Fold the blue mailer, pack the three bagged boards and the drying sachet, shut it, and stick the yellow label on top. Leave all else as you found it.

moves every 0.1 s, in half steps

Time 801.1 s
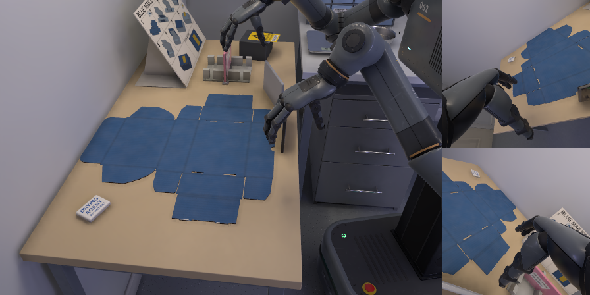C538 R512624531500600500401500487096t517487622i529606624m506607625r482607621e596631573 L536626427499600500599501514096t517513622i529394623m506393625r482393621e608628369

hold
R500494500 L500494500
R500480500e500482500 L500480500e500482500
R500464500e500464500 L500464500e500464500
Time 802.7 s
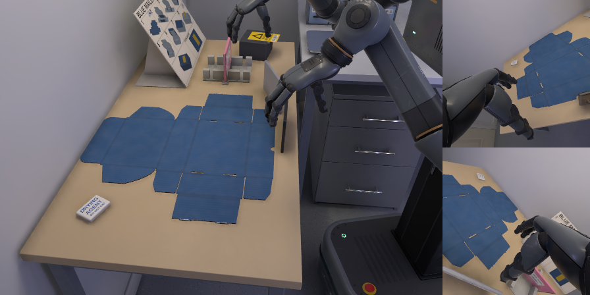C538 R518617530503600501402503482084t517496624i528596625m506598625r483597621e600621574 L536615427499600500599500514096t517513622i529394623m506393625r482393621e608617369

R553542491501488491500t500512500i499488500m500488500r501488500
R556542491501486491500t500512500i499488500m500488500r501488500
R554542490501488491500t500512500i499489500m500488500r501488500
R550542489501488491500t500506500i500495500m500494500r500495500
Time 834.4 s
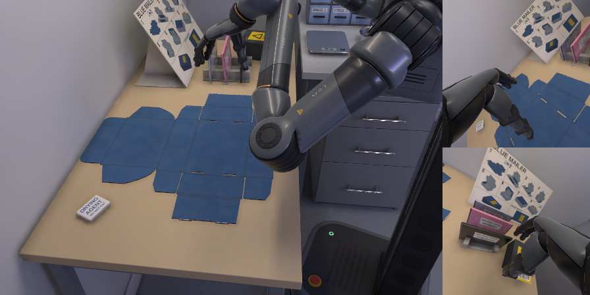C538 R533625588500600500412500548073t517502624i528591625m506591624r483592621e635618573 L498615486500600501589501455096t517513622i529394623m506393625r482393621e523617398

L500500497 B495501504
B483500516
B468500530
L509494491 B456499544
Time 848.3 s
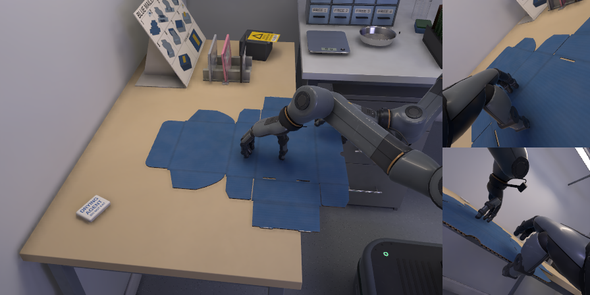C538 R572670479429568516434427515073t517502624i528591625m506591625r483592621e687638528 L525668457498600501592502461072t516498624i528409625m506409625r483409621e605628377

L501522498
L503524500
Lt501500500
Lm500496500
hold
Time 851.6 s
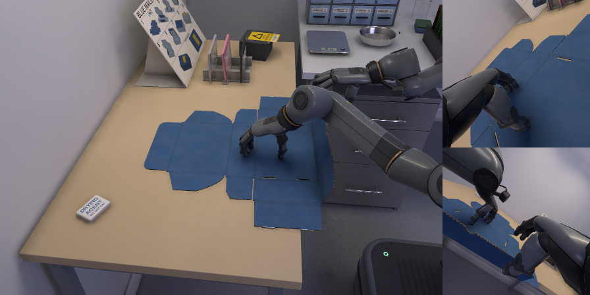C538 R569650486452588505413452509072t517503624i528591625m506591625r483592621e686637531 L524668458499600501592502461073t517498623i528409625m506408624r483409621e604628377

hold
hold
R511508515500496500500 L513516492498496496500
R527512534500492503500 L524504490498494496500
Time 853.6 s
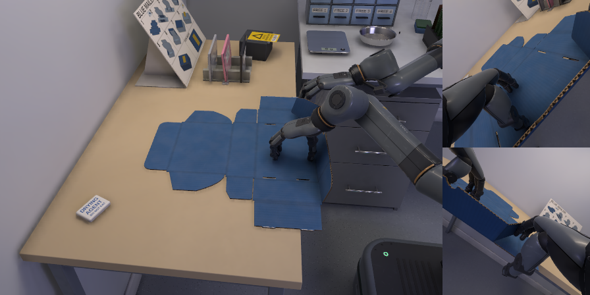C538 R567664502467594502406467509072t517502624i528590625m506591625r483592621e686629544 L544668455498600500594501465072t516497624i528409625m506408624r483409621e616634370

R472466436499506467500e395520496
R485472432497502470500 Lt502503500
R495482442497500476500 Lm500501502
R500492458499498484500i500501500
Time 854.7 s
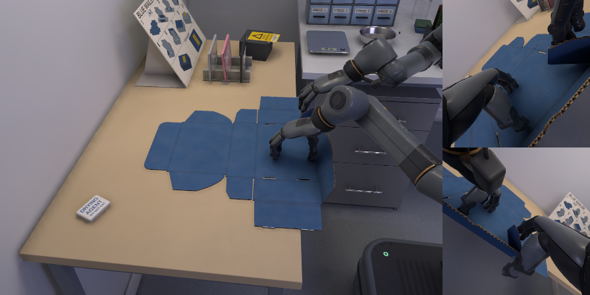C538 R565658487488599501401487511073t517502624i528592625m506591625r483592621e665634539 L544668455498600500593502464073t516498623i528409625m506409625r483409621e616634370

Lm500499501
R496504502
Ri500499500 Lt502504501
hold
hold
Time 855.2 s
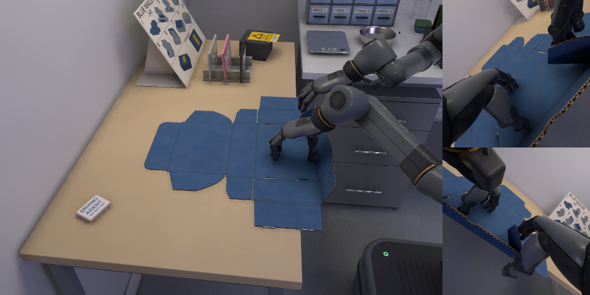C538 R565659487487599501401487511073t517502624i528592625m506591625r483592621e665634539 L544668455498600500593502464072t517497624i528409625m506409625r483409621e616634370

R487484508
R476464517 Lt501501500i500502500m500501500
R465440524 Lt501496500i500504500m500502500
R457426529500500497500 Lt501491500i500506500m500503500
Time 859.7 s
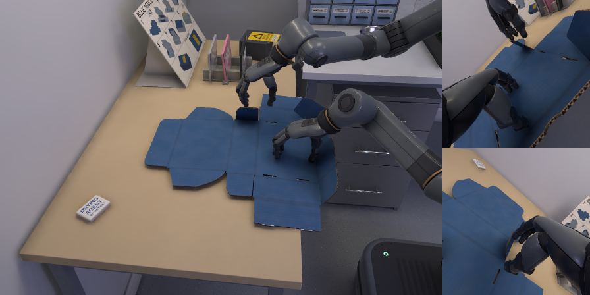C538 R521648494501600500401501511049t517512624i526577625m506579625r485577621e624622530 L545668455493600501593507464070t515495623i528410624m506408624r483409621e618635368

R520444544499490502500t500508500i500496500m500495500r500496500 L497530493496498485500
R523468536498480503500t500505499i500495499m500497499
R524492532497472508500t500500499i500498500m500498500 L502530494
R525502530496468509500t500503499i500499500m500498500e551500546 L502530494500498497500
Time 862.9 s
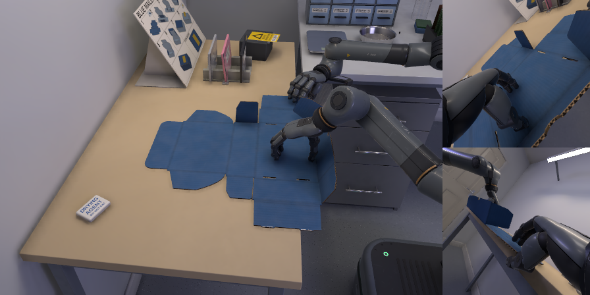C538 R560672523450565443456424453037t517520624i526573625m506573624r485574621e671637535 L545668455498600501593502464070t515496623i528410624m506409624r483409621e617634370

hold
hold
hold
R498502499500500500500
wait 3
R500500500t500506500i499494500m500495500r500496500
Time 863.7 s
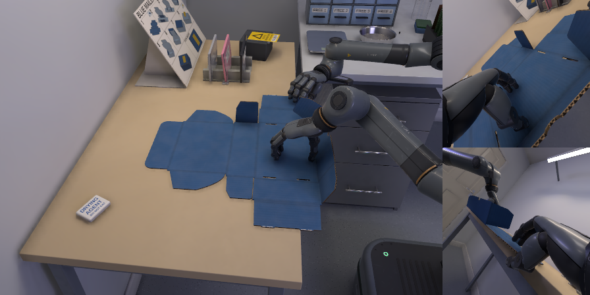C538 R560672523449565443456424453037t517520624i526573625m506573624r485574621e671637535 L545668455498600501593502464070t515496623i528410624m506409624r483409621e617634370

R502498501
R505494503i499493500m500495500r500496500
R505492503t500505500i499493500m500495500r500496500
R507492505i499493500m500495500r500496500
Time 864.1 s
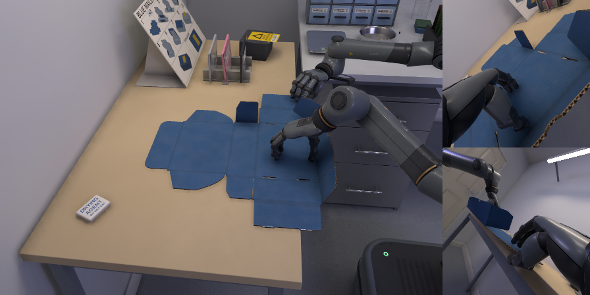C538 R561671523449565443456424453023t517526624i525565625m506567624r485569621e673636535 L545668455498600501593502464070t515496623i528410624m506409624r483409621e617634370

R507494505t499504500i499493499m500495500r500496500
R507494505t499505500i499493499m500495500r500496500
R507492505t500505500i499494500m500495500r500496500e511494508
R508492503t500505500i500495500m500495500r500496500e512492511
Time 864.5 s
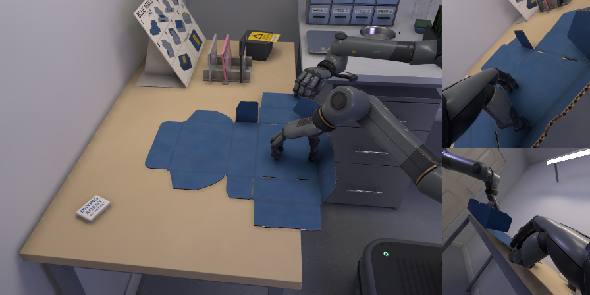C538 R564669524449565443456424453011t517531624i524556625m506560625r486564621e676636536 L545668455498600501593502464070t515496623i528410624m506409624r483409621e616634370

R506490502500498500500t500500499i500495500m500495500r500496500e510494507
R502486501501496498500t500499500i500497500m500495500r500496500
R498482499502494497500i500499500m500495500r500496500
R496476495505492496500t500501500i500498499m500499500r500495500
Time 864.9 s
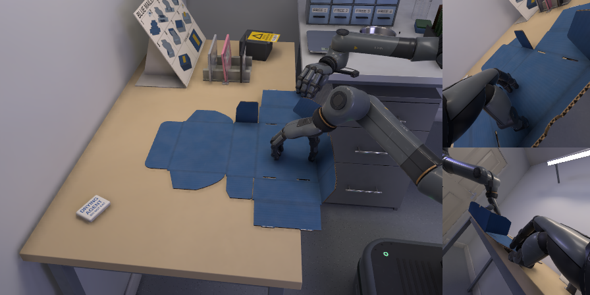C538 R565666524451566442456425451007t517530624i524553625m506555625r486559621e677634538 L545668455498600501593502464070t515496623i528410624m506409624r483409621e617634370

R494472491507490493500t501514496i499492497m500498498r501491500
R493464485511490491500t503526490i499486493m500495496r501491500
R492456480514488490500t505533485i499483492m500492496r500495498
R491448469520488490500t505533485i499488494m500494497r501492496
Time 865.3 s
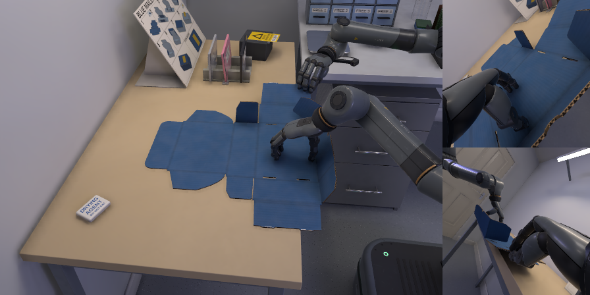C538 R565658522459573445457431441000t516533623i523545622m506552623r487555622e676631543 L545668455499600500593501464070t515496623i528410624m506409624r483409621e616634370

R489442457526490491500
R488444452531488495500r501493497
R486454451531484495500
R487464453530480497500
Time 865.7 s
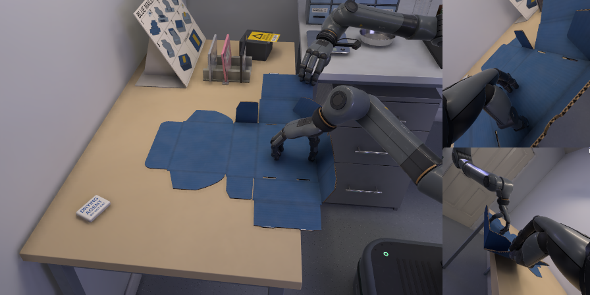C538 R563646513467585459462448424000t515534623i523545622m506551622r487555621e673624551 L545668455499600500593501464070t515496623i528410624m506408624r483409621e616634370

R488470455530478497500
R486476451531480495500t506531486r500494498
R484478444531482495500i499488494
R484482440532484493500
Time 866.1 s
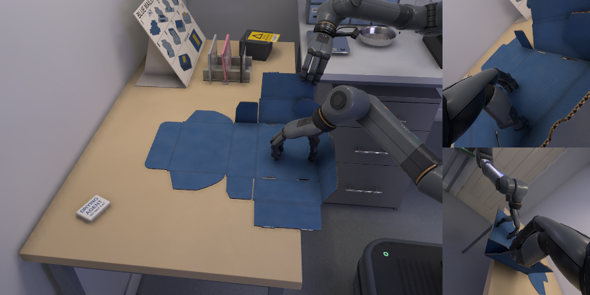C538 R562641504473592473473466410000t516535623i523546623m506551622r487554621e662617556 L545668455499600500593501464070t515496623i528410624m506408624r483409621e616634370

R485488442533486494500
R488502465535490493500i499486493
R491518489535496493500
R494536508530500492500
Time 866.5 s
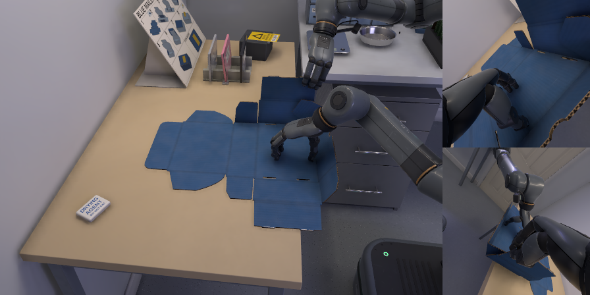C538 R561639495479598495481491402000t516536622i524547623m506551622r487553621e650612557 L545668455499600501593501464070t515495623i528410624m506408624r483409621e616634370

R494554518525502493500 L502530494
R493556517519504494500
R491544509512504497500t508527488i500494497m500491496r501491496
R492526504
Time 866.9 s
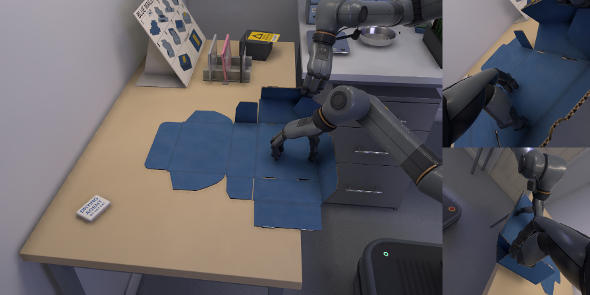C538 R562648499483598514479510403000t514537622i523541621m506554624r487557622e649611557 L545668455499600500593501464070t516495623i528410624m506408624r483409621e616634370

hold
Rt509526488i499492495
hold
Rt508520492i500494496m500493496r501492497
R490504503497502498500t503507498i500498499m500498499r500497499
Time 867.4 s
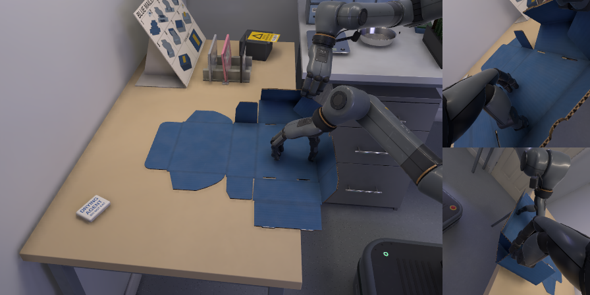C538 R562649499483597514479511403000t513537622i523541621m506553624r487557622e649611557 L545668455499600500593501464070t516495623i528410624m506408624r483409621e616634370

R491500506494502498500t500499500i500501500m500501500r500501500
R492494511491500499500i500502500m500502500r500502500
R493488517488500496500t500499500i500503501m500502500r500502500
R493478524482504494500t500498500i500503501m500502500r500503500
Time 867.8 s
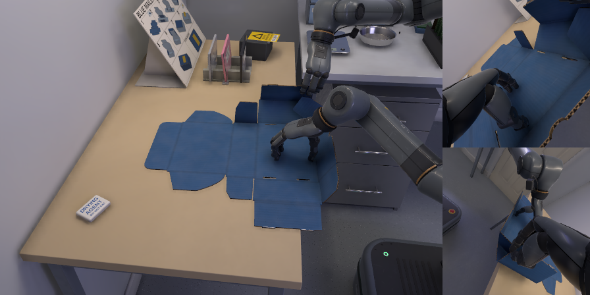C538 R562647501485598509480506402000t513535622i523543621m506555624r486559622e650611558 L545668455499600501593501464070t516495623i528410624m506408624r483409621e616634370

R493466527476510495500t500494500i501510501m500506500r499506500
R493446524477516494500t502488501i502527504m500512500r499508499
R491428516480524493500t503485501i503530502m500513500r499513499
R487440501486530492500t503483501i503530500m500515500r499515499
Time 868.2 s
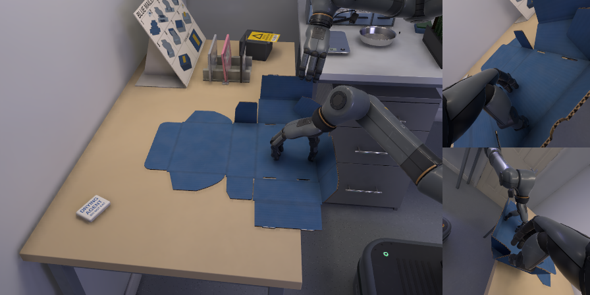C538 R562635505489599495468491406026t515524623i525567624m506566624r486568621e653609560 L545668455499600501593501464070t516495623i528410624m506408624r483409621e617634370

R486466485491532491500t501482501i502520500m500516501r499512500 L503526495
R481490472496534492500t501482500i501515501m500518501r498517500 L502512494e497496493
R478506465500536493500i501509501m500515500r499514500 L497490493
R478510462502536494500t500495500 L492452494
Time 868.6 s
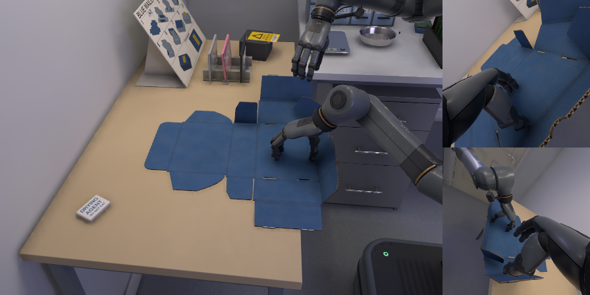C538 R558631500493600493444491417069t517503624i527590625m506587625r484588622e651609559 L545668454500600500593500464071t517496624i528410624m506408625r483409621e616633369

R481508462502536497500t500499500 L490416493502500501500t500502500i500499500
R484510461502536497500m500502500 L498418469501502506500
R484510461501536496500 L504438439503502510500
R480510459501534496500 L509456415505500513500
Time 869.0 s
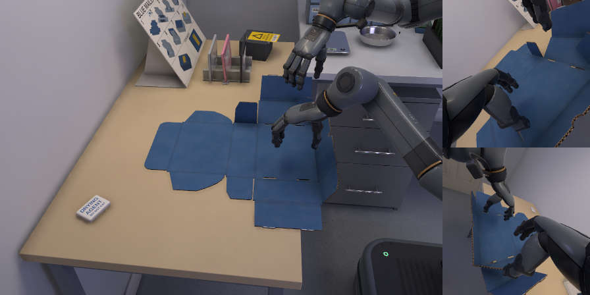C538 R554633492496600496424494436073t517502624i528591625m506591624r483592621e646612556 L544652447495600501593505464072t517498624i528409624m506409625r483409621e615631363

R479512458502534494500 L514466402507502515500
R483522456502536494500 L525476400509502519500
R482534453502536497500 L538482406509504521500
R483546448501536498500 L556490415510506527500
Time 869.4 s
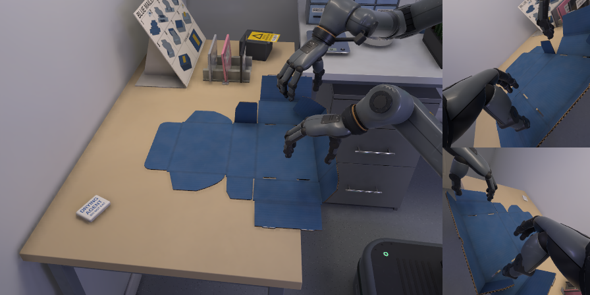C538 R550638482499600498409499458073t517502623i528591625m506592624r483592621e639618548 L549645426482598508591520463072t517498624i528409624m506409625r483409621e633628344

R484556444500536500500 L571500425512506531500
R486562443500534500500 L578514436512502531500
R489568450503530500500 L581528445512498528500
R493578468503520500500 L584548459509492521500
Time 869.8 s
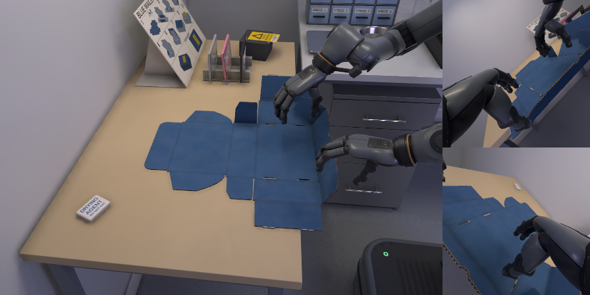C538 R547649471500600499402499480073t517502623i528591625m506592624r483592621e634626536 L562646413463591516584541463072t517498624i528409624m506409625r483409621e670621336

R498586486500508500500e513520482 L577566472506486516500
R502578497 L556584484503486512500
R504560501 L532592493503488507500
R503540500 L513582499502492504500
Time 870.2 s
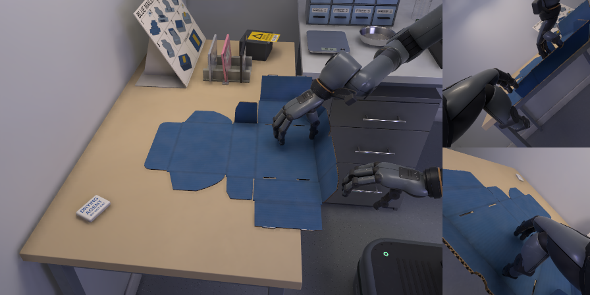C538 R547667468500600499401500486073t517502623i528591625m506592624r483592621e637629533 L576663408450585515581552473072t517498624i528409624m506409625r483409621e700623359

R498524499 L500562500
R498512499500502500500 L497534500502498501500
hold
R502508501
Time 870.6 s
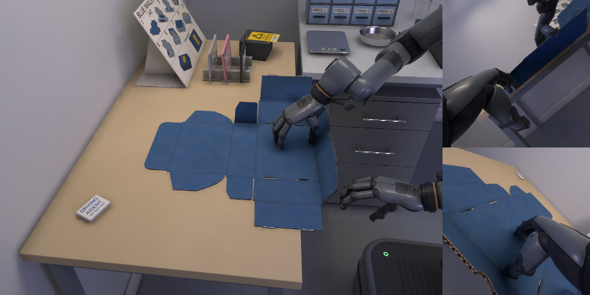C538 R547669468499600499401499487072t516502623i528591625m506591624r483592621e638630532 L576671408448584515581554475072t517498624i528409624m506409625r483409621e702625369

Rm500501501
Rt501500500
R502512501
R502516501m500502501
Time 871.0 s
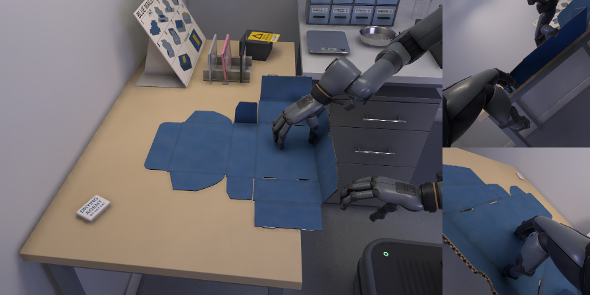C538 R547669468499600499401499487072t516502623i528591625m506591624r483592621e638630532 L576671408449584515581554475072t517498624i528409624m506409625r483409621e702625369

R502520501t502500500
hold
Rt502501501
Rm500503501 L497502500
hold
Rm500504501
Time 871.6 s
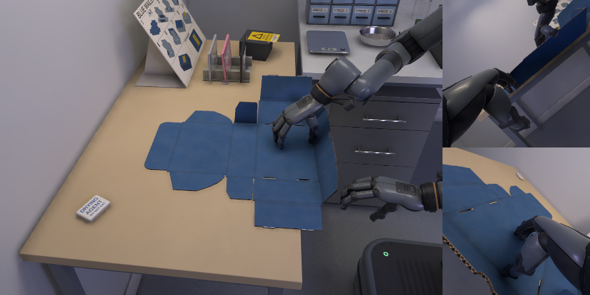C538 R546669468499600499401499487072t516502624i528591625m506590624r483592621e638630532 L576671408448584515581554475072t517498624i528409624m506409625r483409621e702625369

R502522501t503501500
L488502503500498497500
L477502505500496497500
Rm500505501 L461500509500494497500
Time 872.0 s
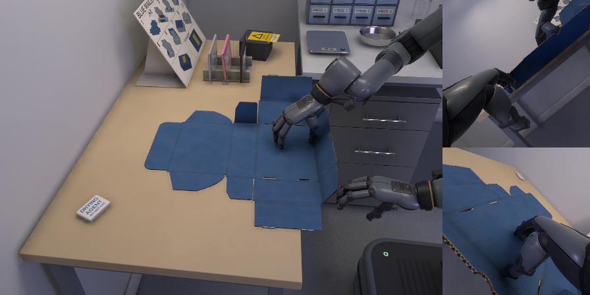C538 R546669468499600500401499487073t516502623i528591625m506590624r483592621e638630532 L573671408449585514582553477072t517498624i528409624m506409625r483409621e700627369

L451494514499492494500
L443484518498490489500e433536477
Rt503502501 L442472522496486485500m500499500e418536473
L449464533495486479500e409538486
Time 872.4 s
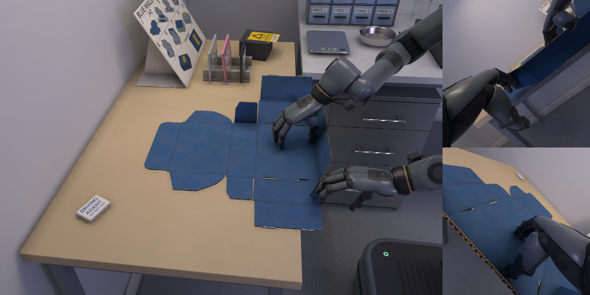C538 R546669468499600500401499487073t516502624i528591625m506590624r483592621e638630532 L562667412456589508588545484072t517498624i528410624m506409625r483409621e686634365

Rm500506501 L460460542494486474500
Rt504502500 L473460555495488469500
L486464564495492469500i500498500
L503472568495498472500
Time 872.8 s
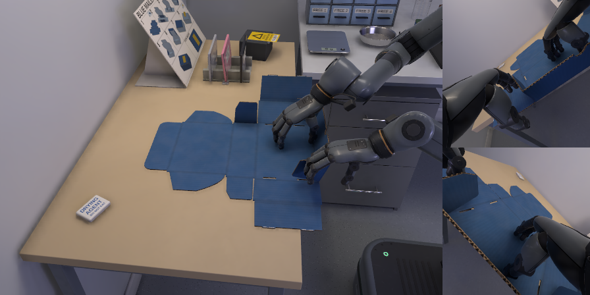C538 R547669468499600500401499486073t516502623i528591625m506590624r483592621e638630532 L559659424476597503596525490073t517498624i528409625m506408625r483409621e667643371

Rm500507501 L515482568496500475500e437516536
L527496559498500482500e454506509
L532504545500500490500e485502504
Rm500507501 L529508528
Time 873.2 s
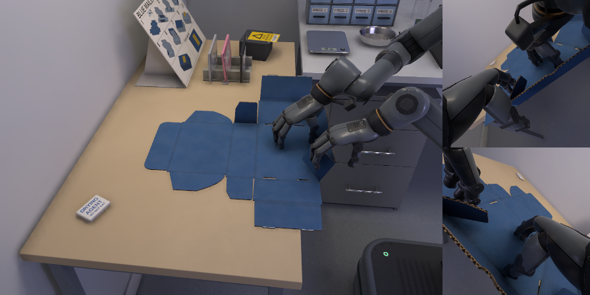C538 R547669468499600500401499486073t516502623i528591625m506591624r483592621e638630532 L566658436486599502598514489073t517498624i528408624m506408625r483409621e658645376

L520508517
Rt504502501m500508501 L509506509i500500501
hold
Li500501501
L496502499498500499500i500502500
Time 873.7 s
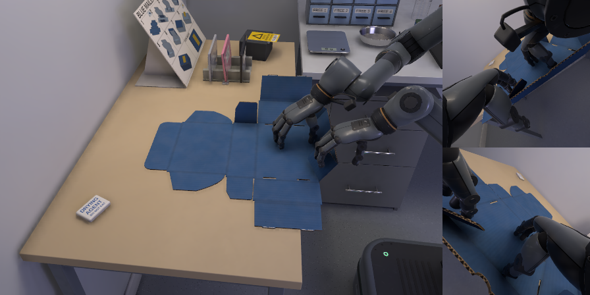C538 R547669468499600500401499486072t516502624i528591625m506591625r483592621e638630532 L568658438486599502598514489074t517498624i528407625m506408625r483409621e660645377

hold
hold
Li500502500
Rm500508501
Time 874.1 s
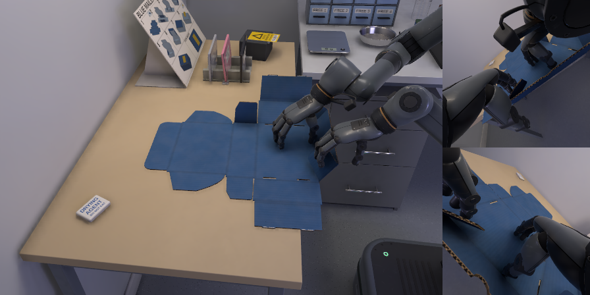C538 R547669468499600500401499486072t517502624i528591625m506591625r483592621e638630532 L568658438487599501599513489073t517498624i528408625m506408625r483409621e660645377

L496504499
Rt505502500 L493506500
Li500501499
Rt505501500m500508501 L496502499
